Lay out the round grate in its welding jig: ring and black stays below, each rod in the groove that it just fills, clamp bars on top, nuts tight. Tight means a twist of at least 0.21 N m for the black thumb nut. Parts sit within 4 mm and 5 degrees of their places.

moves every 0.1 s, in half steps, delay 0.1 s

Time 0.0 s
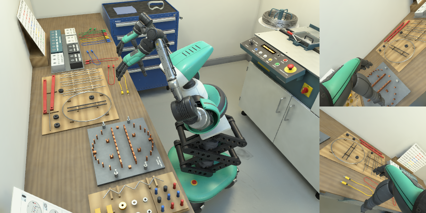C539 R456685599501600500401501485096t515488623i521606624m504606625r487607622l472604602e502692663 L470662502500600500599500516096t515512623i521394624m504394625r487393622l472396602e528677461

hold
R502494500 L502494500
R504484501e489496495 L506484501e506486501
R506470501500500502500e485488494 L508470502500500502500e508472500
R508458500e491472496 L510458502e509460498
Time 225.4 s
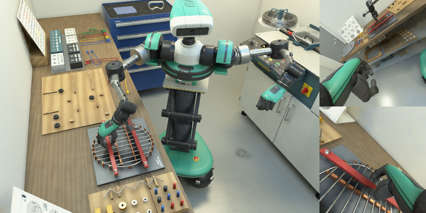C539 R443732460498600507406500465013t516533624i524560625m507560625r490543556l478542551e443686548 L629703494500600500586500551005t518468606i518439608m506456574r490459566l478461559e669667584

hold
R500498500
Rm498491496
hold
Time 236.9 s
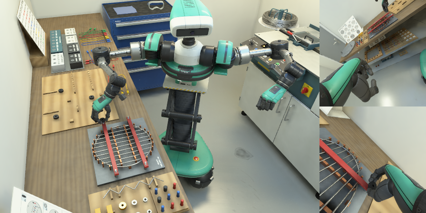C539 R431726497500600500413500451019t515530624i523562625m507567625r490543556l478542551e418684588 L629703494500600500586500551005t518468606i518439608m506456574r490459566l478461559e669668584

hold
R502500500
R505502503
R503504503
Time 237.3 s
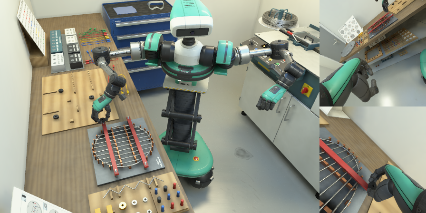C539 R431726497500600500413500451019t515530624i523562625m507567625r490543556l478542551e418684588 L629703494500600500586500551005t518468606i518439608m506456574r490459566l478461559e669668584

R502504500
R500506500
R500508500
R500506500m499490496
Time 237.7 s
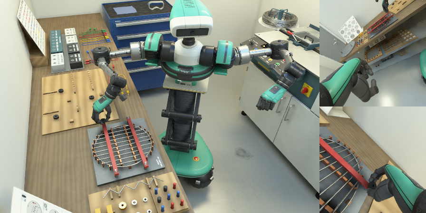C539 R431728497500600500413500451019t516530624i523562625m507567625r490543556l478542551e418684588 L629703494500600500586500551005t518468606i518439608m506456574r490459566l478461559e669668584

Rt499513496
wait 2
Rt500507498i500498499m500495498
Rt501500500i500501500m501500500
Rt500499500m500501500
Rt500498500i500502500m500501500
R500502502t500498500i500502500m500502500
Rt500497500i500503500m500502500
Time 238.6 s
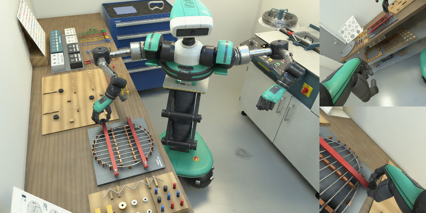C539 R431728497500600500413500451023t515528624i524564625m506569625r490543556l478542551e418684588 L629703494500600500586500551005t518468606i518439608m506456574r490459566l478461559e669668584

Rt500493500i500508500m500507500r500498503l501498502
Ri500508500m500505500r500497504l501497503
Rm500503500r500498506l501498506
Rt500498500m500499500l500499504
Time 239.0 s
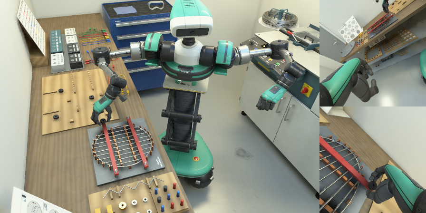C539 R431728497500600500413500451036t515522624i524571625m506575625r490540559l479539553e418684588 L629703494500600500586500551005t518468606i518439608m506456574r490459566l478461559e669668584

R498492500t500498500i500502500m500499500
R496478501500498500500r500500502l500500502
R475470509500496500500r500500502
R442474519500494500500r500500502
